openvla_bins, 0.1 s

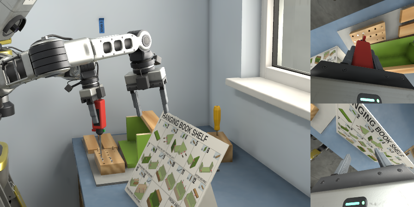R -9 20 1301, 20 94 26, 95 -12 -28, 72. L -213 56 1642, 20 97 16, 29 -21 93, 42. Base. Camera 613, -3 -98 -22

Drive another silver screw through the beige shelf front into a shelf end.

128 128 128 128 128 128 166 128 128 128 129 128 127 74 128 128 128
